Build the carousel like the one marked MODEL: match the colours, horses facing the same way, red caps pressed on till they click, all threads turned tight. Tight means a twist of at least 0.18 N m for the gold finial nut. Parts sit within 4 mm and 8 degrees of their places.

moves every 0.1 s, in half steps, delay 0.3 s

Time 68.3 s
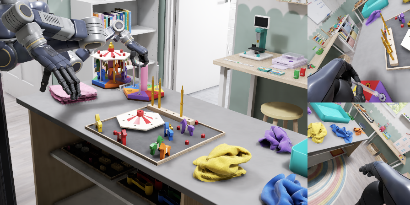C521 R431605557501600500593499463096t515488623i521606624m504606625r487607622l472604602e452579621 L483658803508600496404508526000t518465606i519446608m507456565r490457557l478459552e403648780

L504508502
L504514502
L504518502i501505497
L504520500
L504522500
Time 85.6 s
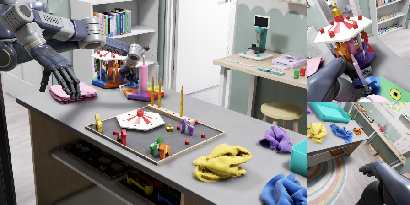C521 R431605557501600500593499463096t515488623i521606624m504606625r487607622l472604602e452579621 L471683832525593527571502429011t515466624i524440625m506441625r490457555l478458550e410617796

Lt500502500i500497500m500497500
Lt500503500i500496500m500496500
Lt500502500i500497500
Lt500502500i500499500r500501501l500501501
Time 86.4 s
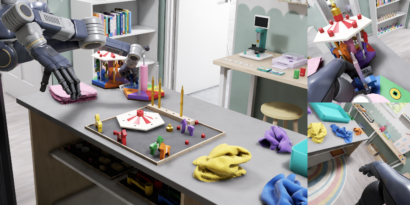C521 R431605557501600500593499463096t515488623i521606624m504606625r487607622l472604602e452579621 L472683832525593527571501429019t515470625i524436625m507436626r490457556l478458551e410617796

Ll500500503
Lr500501504l501500502
Lr500500502l501500502
L506502500t500501500i500499501m500498500
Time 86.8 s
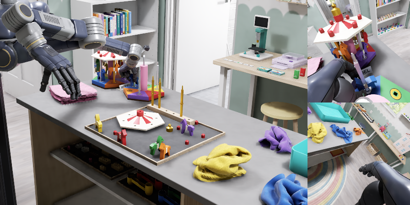C521 R431605557501600500593499463096t515488623i521606624m504606625r487607622l472604602e452579621 L471683832525593527571501429020t515471625i524436625m507436626r490460563l478461557e409617796

L506486500t500504500i500496501m500496500
L504462500i500496500
L502434500500502500500
L504414496e454444527
L504402494500504500500e454436525
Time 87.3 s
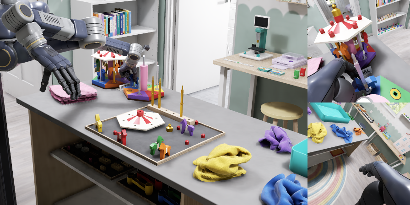C521 R431605557501600500593499463096t515488623i521606624m504606625r487607622l472604602e452579621 L472681832525593527571501429022t515472625i524435626m507434626r490460566l479461559e409616797

L500400488500506502500e450436523
L492424462500516502500e436446523
L485462428498532502500e418468523
L479492406498542502500e410482521
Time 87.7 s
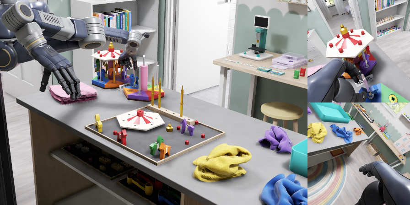C521 R431605557501600500593499463096t515488623i521606624m504606625r487607622l472604602e452579621 L471662831526593526569501428027t515475625i524432625m507432626r490460566l479461559e407607799

L477510398498546502500e418490515
L477518398498546502500e420494513
L477520398498546502500e428496509
L477520396498546504500e438496507
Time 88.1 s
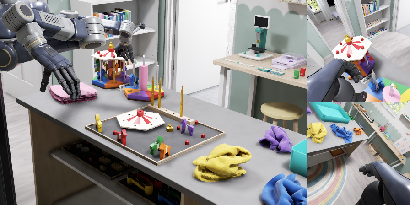C521 R431605557501600500593499463096t515488623i521606624m504606625r487607622l472604602e452579621 L467651816530593520552502415028t515475625i524432625m507432626r490460566l479461559e398600802

L479518396498546504500e448492505
L479518398498546504500e456494504
L477518396498546504500e464494504
L477518396498546502500e474494502
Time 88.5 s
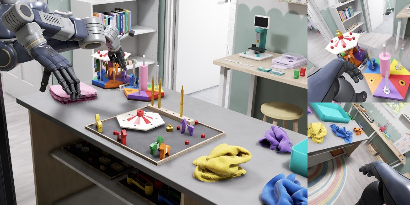C521 R431605557501600500593499463096t515488623i521606624m504606625r487607622l472604602e452579621 L461655793533594508519502402028t515475625i524432625m507432626r490460566l479461559e392600803

L479518398498546502500e486494500
L479518398500546504500e502498500
L479518398500546504500e518504494
L479518398500546504500e530508494
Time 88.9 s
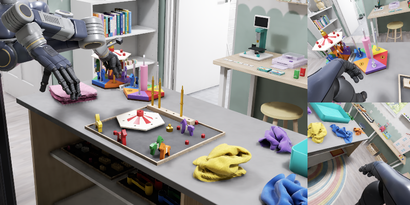C521 R431605557501600500593499463096t515488623i521606624m504606625r487607622l472604602e452579621 L456658769532595496483502401028t515475625i524432625m507432626r490460566l479461559e393601803

L479516398500546504500e550510483
L479516398500544502500e566518475
L479518398500544502500e578526461
L481518398502546502500e589530447
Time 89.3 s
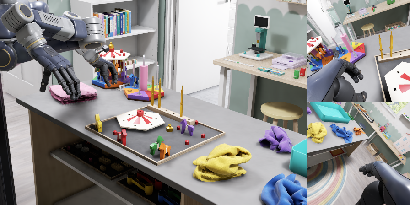C521 R431605557501600500593499463096t515488623i521606624m504606625r487607622l472604602e452579621 L450661745526596486450501414028t515475625i524432625m507432626r490460566l479461559e403604801

L481518398502546502500e591536433
L481528404502542502500e585542427
L483540416502538502500e571542423
L489548444502526502500e547538441
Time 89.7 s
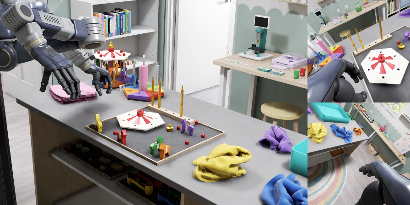C521 R431605557501600500593499463096t515488623i521606624m504606625r487607622l472604602e452579621 L444665722518596479423501436028t515475625i524432625m507432626r490460566l479461559e422609792

L496552474500512502500e524528462
L500538492500506500500e512522478
L502518500500502500500e506518484
hold
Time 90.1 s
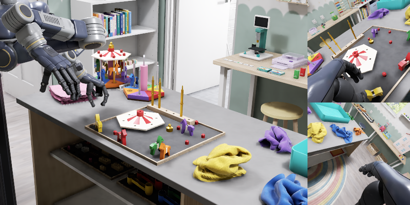C521 R431606556501600500593499463096t515488623i521606624m504606625r487607622l472604602e452579621 L440672704511597477409501459028t515475625i524432625m507432626r490460566l479461559e436616778

hold
L506520500
L508538502
L506550502502500502500
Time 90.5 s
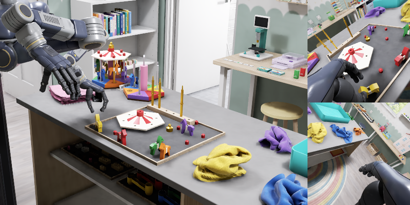C521 R431605556501600500593499463096t515488623i521606624m504606625r487607622l472604602e452579621 L439677703510596476408500462028t515475625i524432625m507432626r490460566l479461559e436617777

L504554500t500494500i500504500m500505500e506526484
L502546500t500493500i500505500m500506500e504524482
L502534500t500493500m500506500e502522486
L504520500t500494500i500505500m500506500
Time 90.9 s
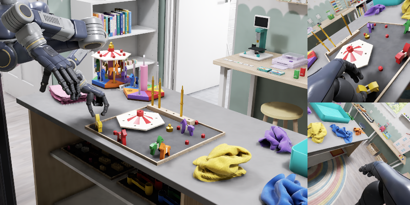C521 R431605556501600500593499463096t515488623i521606624m504606625r487607622l472604602e452579621 L440683703510597476408500461028t515475625i524432625m507432626r490460566l479461559e436619777

Lt500495500i500505500m500506500
Lt500500499i500505500m500501499
L502504500t500500499
Lt501491497i499502499m499505498
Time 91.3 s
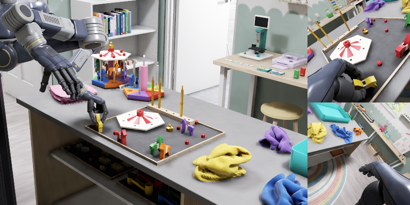C521 R431605556501600500593499463096t515488623i521606624m504606625r487607622l472604602e452579621 L440690703510597476408500462015t515468625i524437625m507438626r490460566l479461559e436621775

Lt502483495i499504498m499508497r500500497l500500498
Lt502478493i499506497m499510496
Lt502481494i499508497r500500497l501500497
Lm500510496r500500497l501499497
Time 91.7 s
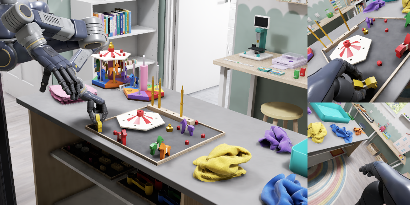C521 R431605556501600500593499463096t515488623i521606624m504606625r487607622l472604602e452579621 L440690703510597476408500461013t515468624i524440626m507440625r490460566l479461559e436621775

Le476534512
Lr500500497l500500498e450556523
Lt501482494r500499497l500500498e436564523
Le432562519
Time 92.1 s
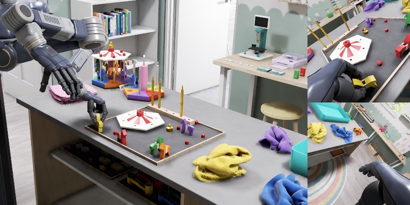C521 R431605556501600500593499463096t515488623i521606624m504606625r487607622l472604602e452579621 L440690703510597476408500461011t515466624i524440625m506440626r490460562l479461556e436621775

Lm499511495r500499497l500499498e432556515
Le430552511
Le428550507
Lr500499499l500499499e428546501
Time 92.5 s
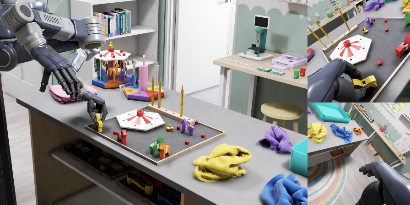C521 R431605556501600500593499463096t515488623i521606624m504606625r487607622l472604602e452579621 L439690703510597476408500461011t515466624i524440625m507440626r490459559l479460553e423633781

Le428540499
Le430536495
Lr500499499e432532493
Le432528489
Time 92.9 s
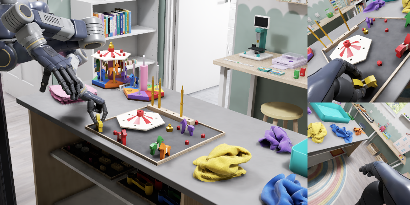C521 R431605556501600500593499463096t515488623i521606624m504606625r487607622l472604602e452579621 L440690703510597476408500461011t515466624i524440625m507440626r490459557l478459552e407644782

L506498498e444520489
L506478500e482504498
L506454502e516494506
L512432508e518498500
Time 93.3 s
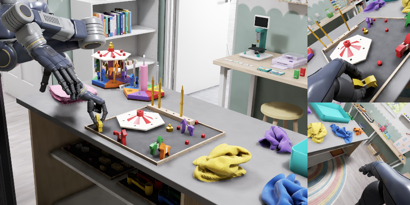C521 R431605556501600500593499463096t515488623i521606624m504606625r487607622l472604602e452579621 L439690703510597476408500461011t515466624i524440625m507440626r490458556l478459551e392652779

L520420518
L534430542500498500500
L549448569
L555460583
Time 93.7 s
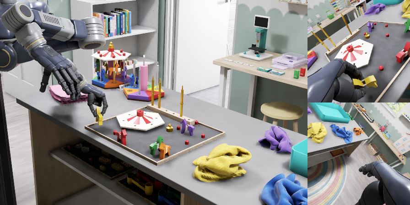C521 R431605556501600500593499463096t515488623i521606624m504606625r487607622l472604602e452579621 L440680704510597476408500461011t515466624i524440625m507440626r490458556l478459551e391655777

L553466587500498500500
L551470589
L547468591502498498500
L541466594502496498500
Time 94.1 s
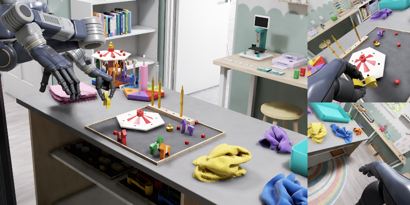C521 R431605556501600500593499463096t515488623i521606624m504606625r487607622l472604602e452579621 L449667718510597476408500460011t515466624i524440625m507440626r490458556l478459551e387652780

L537468596500496498500e434476515
L533468598
L527466598500496498500
L521466598
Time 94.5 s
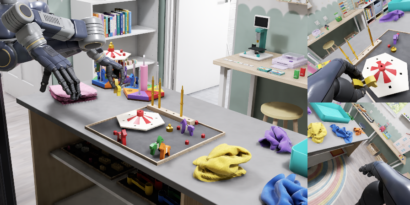C521 R431605557501600500593499463096t515488623i521606624m504606625r487607622l472604602e452579621 L458659738511597477409500458011t515466624i524440625m507440626r490458556l478459551e381644788

L517468600500496500500e440470511
L511468602e442470509
L507466600500496498500e448482501
L503466600t500483495m498512495e466508488
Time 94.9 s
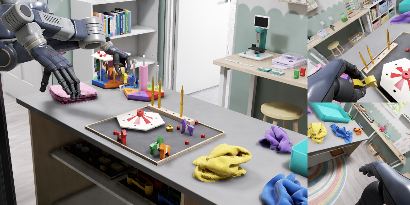C521 R431605557501600500593499463096t515488623i521606624m504606625r487607622l472604602e452579621 L463651760512596477410501457011t515466624i524440625m507440626r490458556l478459551e375638791

L497468602e482526480
L491470600500496500500e494530480
L487470598e502524486
L483468600500498500500e504512492
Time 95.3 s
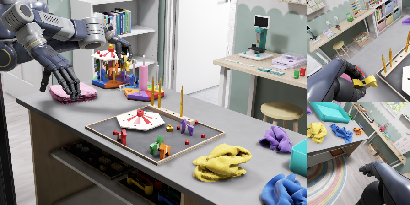C521 R431605557501600500593499463096t515488623i521606624m504606625r487607622l472604602e452579621 L464643783513596477411501455011t515466624i524440625m507440626r490458556l478459551e372634794

L479470596500498500500
L475474592500496500500
L475478584
L479488566
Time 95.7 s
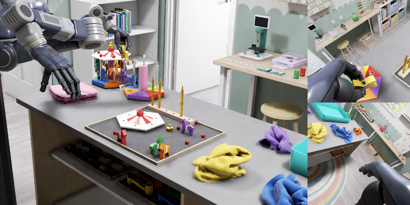C521 R431605557501600500593499463096t515488623i521606624m504606625r487607622l472604602e452579621 L461635806514596477412501453011t515467625i524440625m505441625r490458556l478459551e378638792

L485498546
L494502522
L502502506
hold
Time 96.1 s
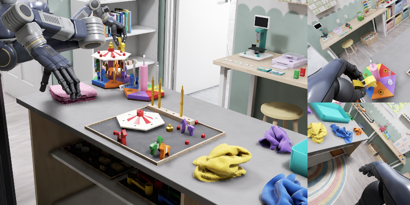C521 R431605557501600500593499463096t515488623i521606624m504606625r487607622l472604602e452579621 L455630824514596477412501452011t515467625i524440625m505441625r490458556l478459551e377632795

hold
hold
hold
B500500495
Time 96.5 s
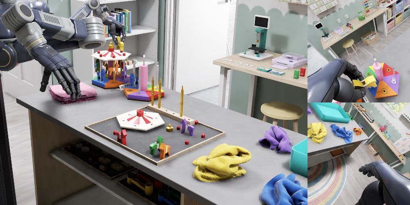C521 R431605557501600500593499463096t515488623i521606624m504606625r487607622l472604602e452579621 L454630827514596477413501452011t515467625i524440625m505441625r490458556l478459551e377631796

B500500481
B500501463
Lt500482493i499507498 B500502449
B500502442
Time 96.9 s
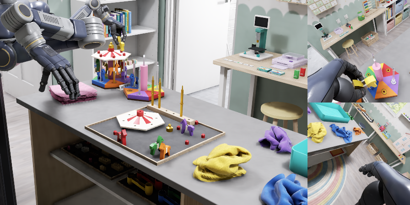C521 R429605556501600500592499462096t515488623i521606624m504606625r487607622l472604602e452579621 L455631826514596477412501453011t515467625i524440625m505441625r490458556l478459551e378631796

B500501441
B500501446
B500501457
B500501474
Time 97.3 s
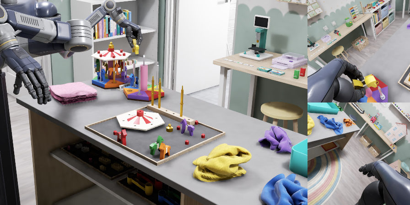C521 R409605547501600500585499447096t515488623i521606624m504606625r487607622l472604602e443579609 L478631809510596475406501467011t515467625i524440625m505441625r490458556l478459551e395631793

hold
hold
L502502500
hold
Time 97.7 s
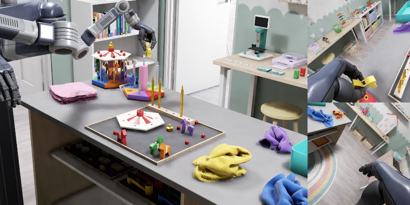C521 R394605543501600500578499438096t515488623i521606624m504606625r487607622l472604602e433579599 L492630795507596474402501478011t515467624i524440625m505441625r490458556l478459551e410631787

hold
R506504496500500500500 L510502512t499482494m500511494
L518504532
L523506552500498500500
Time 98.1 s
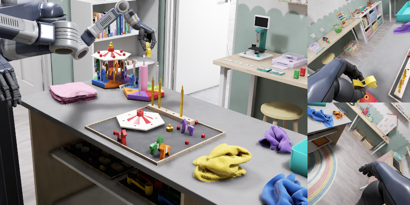C521 R395605543501600500579499438096t515488623i521606624m504606625r487607622l472604602e433579599 L492630796507596474403501478011t514467624i524440625m505441625r490458556l478459551e410631787

L529508562
L533508572500498498500
L535508576500496498500
L533508572e506458514
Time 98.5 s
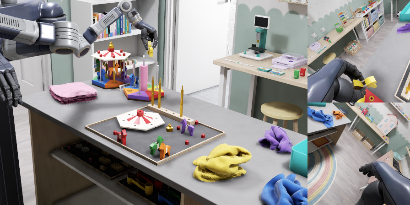C521 R395605543501600499579499438096t515488623i521606624m504606625r487607622l472604602e433579599 L495631805507596474403501477011t514467624i524441625m506441625r490458556l478459551e412629788

L531508564
L525506550500498500500
L520504536
L512502518502498498500
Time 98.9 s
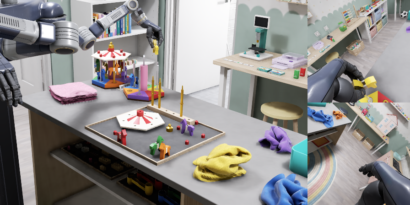C521 R395605543501600499579499438096t515488623i521606624m504606625r487607622l472604602e433579599 L502633821508596473403501476011t514467624i524441625m506441625r490458556l478459551e419620790

hold
R500504496 L502502500
hold
L504506500
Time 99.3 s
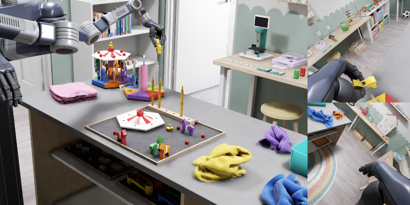C521 R395605543501600499579499438096t515488623i521606624m504606625r487607622l472604602e433579599 L505633828509596474403502475011t514467624i524441625m506441625r490458556l478459551e425613789

L504524500
L502546502
L502556502
L502556502
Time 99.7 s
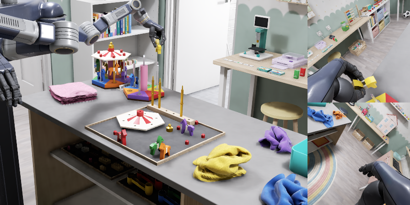C521 R395605543501600499579499438096t515488623i521606624m504606625r487607622l472604602e433579599 L505634828509596474403502474011t514467624i524441625m506441625r490458556l478459551e424614789

L502556502
L502556500
L504550498
L504546498
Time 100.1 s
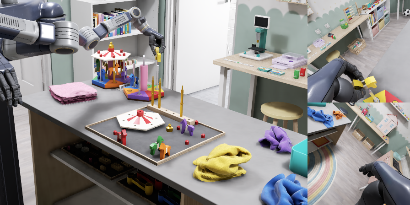C521 R395605543501600499579499438096t515488623i521606624m504606625r487607622l472604602e433579599 L505646829509596474403502474011t514467624i524441625m506441625r490458556l478459551e423620788

L504556500e470524502
L504568500
L504574500
L504574500
